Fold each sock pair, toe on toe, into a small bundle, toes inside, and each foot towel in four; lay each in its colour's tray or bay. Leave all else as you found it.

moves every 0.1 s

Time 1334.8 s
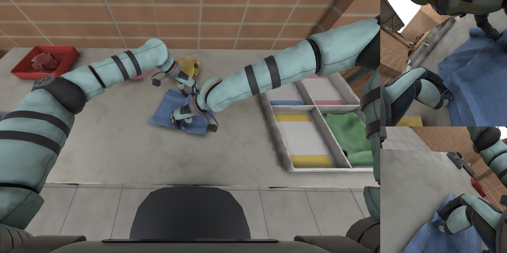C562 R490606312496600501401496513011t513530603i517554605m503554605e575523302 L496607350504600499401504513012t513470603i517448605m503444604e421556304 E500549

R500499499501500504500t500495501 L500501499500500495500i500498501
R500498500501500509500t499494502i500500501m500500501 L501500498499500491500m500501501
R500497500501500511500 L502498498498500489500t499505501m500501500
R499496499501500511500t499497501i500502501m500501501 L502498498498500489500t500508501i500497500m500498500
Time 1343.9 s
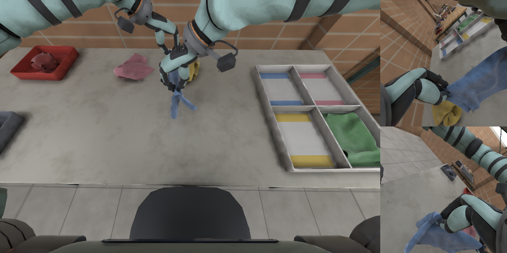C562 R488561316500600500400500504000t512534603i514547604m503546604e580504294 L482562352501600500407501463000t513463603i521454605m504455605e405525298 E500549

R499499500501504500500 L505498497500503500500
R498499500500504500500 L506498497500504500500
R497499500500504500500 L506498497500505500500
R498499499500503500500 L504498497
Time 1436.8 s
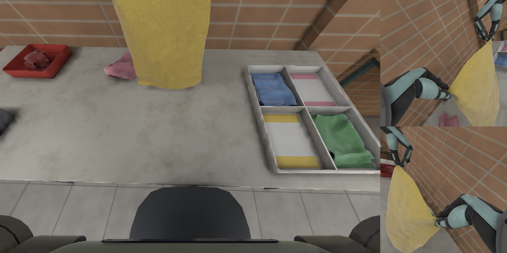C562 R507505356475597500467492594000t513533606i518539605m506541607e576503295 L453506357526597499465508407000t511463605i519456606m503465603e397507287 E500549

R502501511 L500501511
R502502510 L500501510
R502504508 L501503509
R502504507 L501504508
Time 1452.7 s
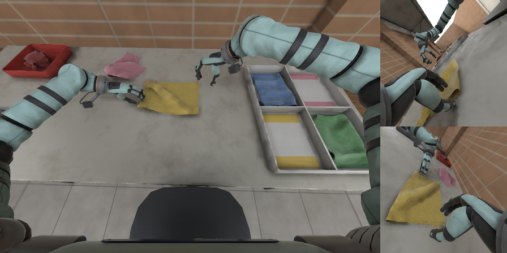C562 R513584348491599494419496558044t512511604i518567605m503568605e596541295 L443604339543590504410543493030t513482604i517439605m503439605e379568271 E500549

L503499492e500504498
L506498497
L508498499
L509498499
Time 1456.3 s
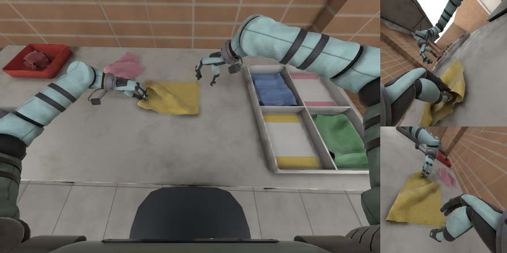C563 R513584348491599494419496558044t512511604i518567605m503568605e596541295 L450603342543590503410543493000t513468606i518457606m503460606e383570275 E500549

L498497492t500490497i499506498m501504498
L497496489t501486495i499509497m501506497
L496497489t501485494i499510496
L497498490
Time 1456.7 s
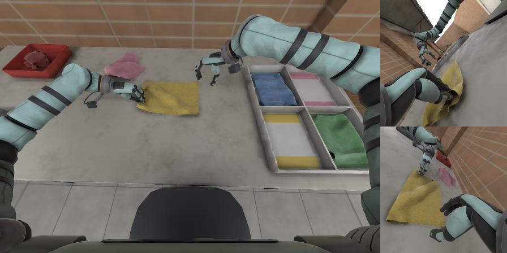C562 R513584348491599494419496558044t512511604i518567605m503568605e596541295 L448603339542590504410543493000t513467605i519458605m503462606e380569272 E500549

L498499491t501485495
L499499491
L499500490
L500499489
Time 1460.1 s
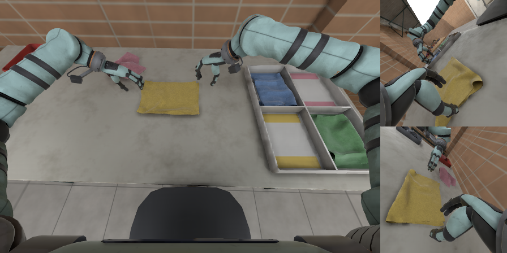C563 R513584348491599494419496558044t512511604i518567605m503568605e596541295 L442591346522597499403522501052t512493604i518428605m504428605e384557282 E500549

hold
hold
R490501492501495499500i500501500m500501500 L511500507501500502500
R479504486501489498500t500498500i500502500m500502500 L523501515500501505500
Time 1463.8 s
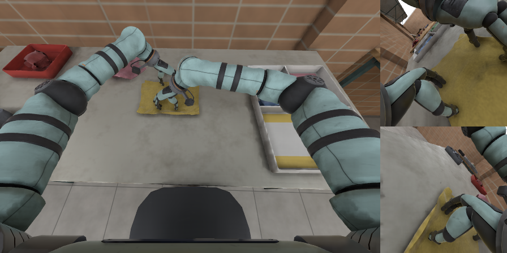C562 R474606333499600500400499509052t512506604i518571605m503572605e565557304 L475606365501600500400501505053t512494604i518428605m504428605e421558304 E500549

Rt501507500i500496500m500498500 Lt501493500i500505500
Rt501513499i500492500m500496500 L500502499500500501500t501486500i500509500m500504500
Rt501518498i499489499m500494499 Lt501483498i500510499m500506499
Rm500494500 Lt501488499m500506500
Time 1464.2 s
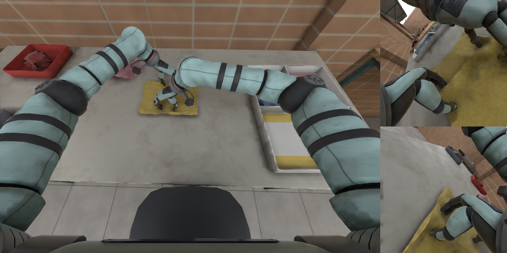C562 R475606333500600500400500509042t513513604i518568605m503569605e565557304 L475606366500600500400500505042t513487604i518434605m503431605e421558304 E500549

Ri500491499m500494500 Lt501492499i500505500m500506500
Rt500503500m500495500 Lt500498500
Rt500500501i500497500
Rt500496501i500501501m500500501 Lt500503501i500499501m500500501
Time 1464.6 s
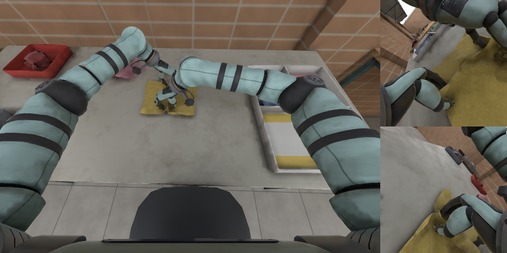C562 R475606333499600500400499509024t513524603i517559604m503562604e565557304 L475606365500600500400500505027t513478603i518440605m503437604e421558304 E500549

Rt499492501i500502501m500499501 L499502499t499503501i500499500m500499501
Rt499491501 Lt499505501i500498500m500502501
Rt500497501i500499501m500497501 Lt499501501i500501500m500504501
Rt500506500i500498500m500499500 Lt500495500i500504500m500501500
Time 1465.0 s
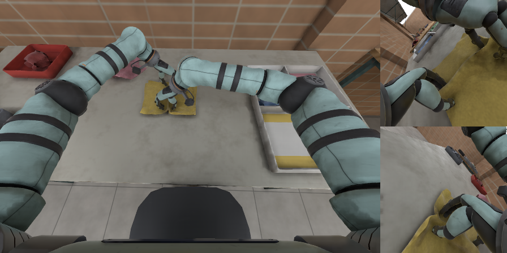C562 R475606333499600500400499509029t513519604i517560605m503562605e565557304 L475606366501600500400501505029t513480604i518439605m503438605e421558304 E500549

Rt501514497i500493498m500497499 Lt501487497i500509498m500503499
Rt502520495i500489497m500495498 Lt501483495i500512497m500505498
Rt502520493i500487496m500493498 Lt502481494i499513497m500506499
Lt501488496m500505500
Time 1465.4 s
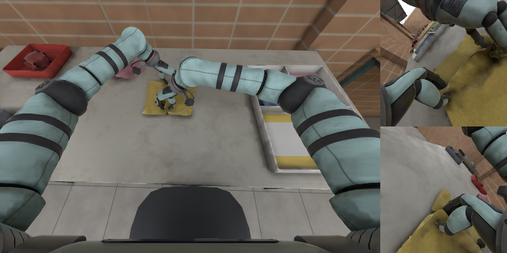C562 R475606333500600500400500509010t513532601i517553603m503558603e565557304 L475606365500600500400500505009t514467601i518449603m504443603e421558304 E500549

Rt501511496i500491498m500495500 Lt501489496i499509497m500504500
R500501499 Lt501489496i500510497m500505500
Rt502510496i500491498m500496500 Lt501488495i500511496m500505499
Rt502512495i499490497m500495499 Lt501488495i500511496m500505499
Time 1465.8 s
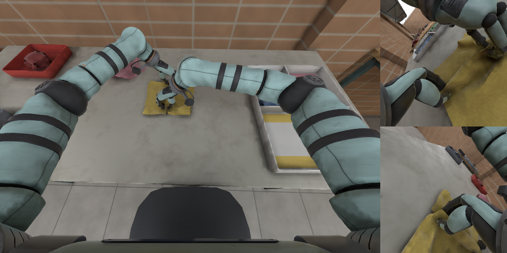C562 R475606333500600500400500509002t513536601i518550603m503553603e565557304 L475606365500600500400500505002t514464601i517450604m503448603e421558304 E500549

Ri499489497 Lt501487495i499512496m500505499
Rt502513495
Ri500489496m501496499 Lt501487494i500513495
Rt502514494i500489496m501495499 Lt501486494i500514495m500505499
Rt502515494i500488496
Lt501485493
Rm500495498 Li499515494
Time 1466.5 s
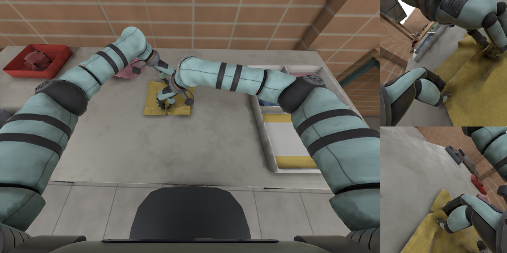C562 R475606333500600500400500509001t514537602i519549604m504551604e565557304 L475606365500600500400500505000t515463602i518451605m504451604e421558304 E500549

Rt502516493i499487495m500494498 Lt501484493m501505498
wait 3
R500498498 L499497499t501484492
R500492498 L499492499
R500488498m500494497 L500488499i499516494
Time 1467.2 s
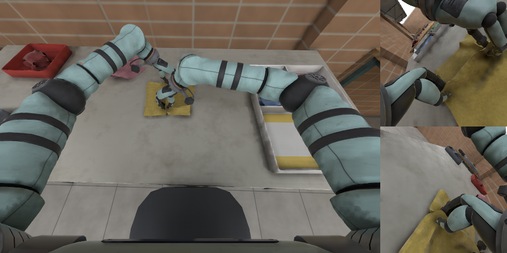C563 R475604332500600500400500509000t514537602i519549605m504550604e565556304 L475604365500600500400500505000t515463602i518451605m504451604e420557303 E500549

R501486498i498486494 L500486498
R501485498t501516492 L500486497
R501485498 L501486498t501483492m500506498
R501483498m500494498 L501482498500499500500i498516493
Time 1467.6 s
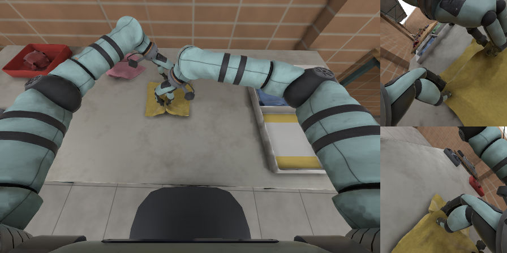C563 R475598332500600500400500509000t514537602i519549605m504550604e566552304 L475598365500600500400500504000t515463602i518451605m504451604e419555304 E500549

R501479498500501500500 L500478498500498500500
R501477498 L500477498500498500500t501482491
R501477498500501500500 L501477499500498500500
R500477498 L502477499500497500500
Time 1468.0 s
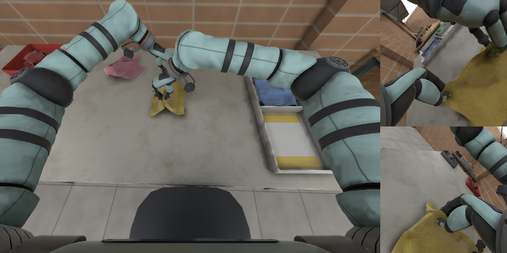C563 R475588332500600501401500510000t514537602i519549605m503550605e567546305 L475589365500600500400500501000t513463602i515451605m504452604e417550304 E500549

R500477498500501500500t502517492 L502477499
R501477498 L501476500500498500500
R502478498500501500500 L501477499500497500500
R503479494499502500500 L502479495500496500500
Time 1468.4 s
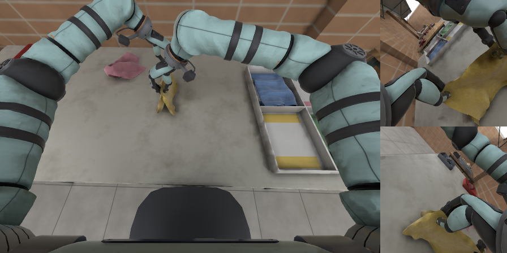C563 R475579331500600500401500512000t514537602i519549605m503550605e567540305 L475579365500600500400500497000t513463602i515451605m504452604e417545304 E500549

R504481489500503500500e506485499 L503481492500495500500
R504482488500503500500 L503482489500494500500
R504482488500503500500 L502483488500494500500
R504483487500503500500 L503483488500494500500e491489496
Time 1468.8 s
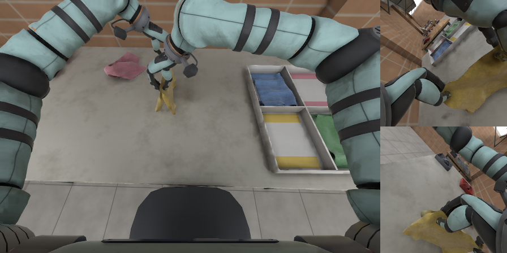C563 R477572327500600501401500517000t514537602i519549605m503550605e570533305 L476572361500600500401500489000t514463602i515451605m504452604e411541303 E500549

R504484487499503500500 L504484487500494500500
R505489485499502500500 L505487484500495500500
R507494482500502500500 L507491483500495500500
R508495482 L508493482499495499500
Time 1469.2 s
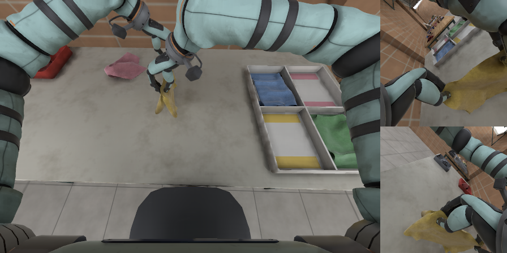C562 R479568321500600501402500520000t514537602i519549605m503550605e574529303 L478567355500600501402500481000t513463602i515451605m504452604e406537300 E500549

R507494483500501500500 L509494481499496499500
R507493482499502500500 L509495481500496500500
R508493481499502500500 L509495482500495500500
R508493482500502500500 L508494483500495500500
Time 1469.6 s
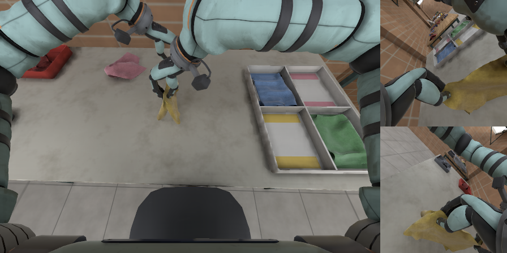C562 R483565313500600500403500523000t514537602i519549605m503550605e578526302 L482565346500600500404500473000t513463602i515451605m504452604e403535299 E500549

R508494482 L508495483500496500500
R509495482499501500500 L508495483499496500500
R508495483499502500500 L507495485499496500500
R505496489 L504496491500497500500
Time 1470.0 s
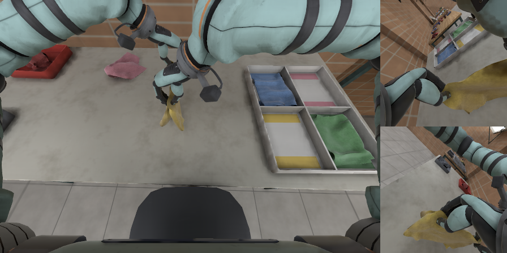C562 R486563306500600500403500526000t513537602i519549605m503551605e582523300 L485563339500600500406500467000t513463602i515452605m504452604e401533298 E500549

hold
hold
L500499500
hold
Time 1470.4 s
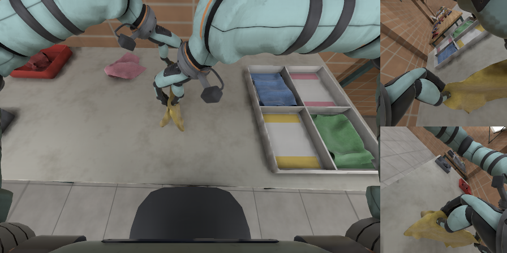C562 R486563306500600500403500526000t513537602i519549605m503551605e582522299 L485563339500600500406500467000t513463602i515452605m504452604e401532297 E500549

B499498500
B496490500
B491478500
B486466500
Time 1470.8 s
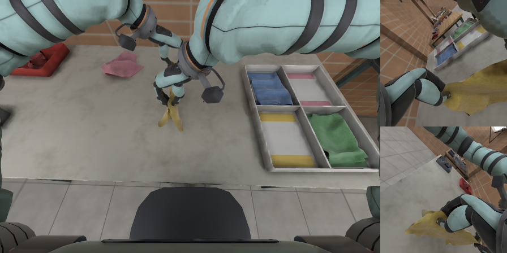C563 R487563305501600500403501526000t513537602i519549605m503551605e583522299 L486563339501600500406501467000t513463602i515452605m504452604e401532297 E500549

B483456500
B480449499
B478445499
B478444500
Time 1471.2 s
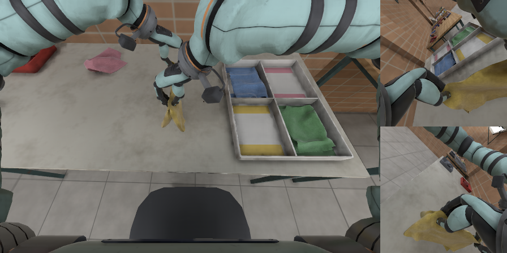C562 R486563306500600500403500526000t513537602i519549605m503551605e582522299 L486563339500600500406500467000t513463602i515452605m504452604e401532297 E500549

B478446500
B480451499
B483458499
B487468500
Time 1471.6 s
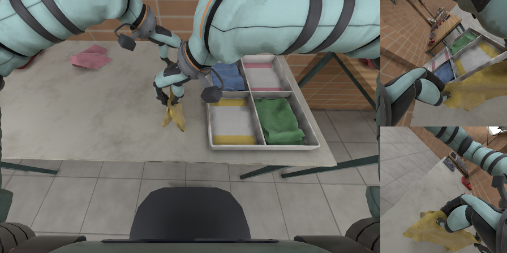C562 R486563306499600500403499526000t513537602i519549605m503551605e579522301 L485563339500600500406500467000t513463602i515452605m504452604e398532299 E500549

B492479500
hold
hold
hold
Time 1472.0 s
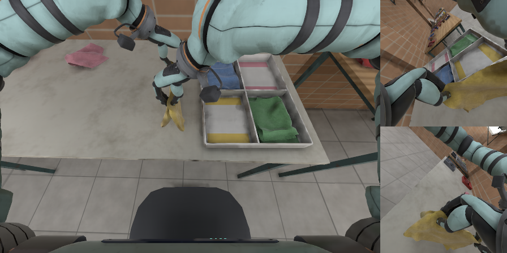C562 R485563306500600500403500526000t513537602i519549605m503551605e581522300 L485563339500600500406500467000t513463602i515452605m504452604e400533297 E500549

hold
hold
hold
hold
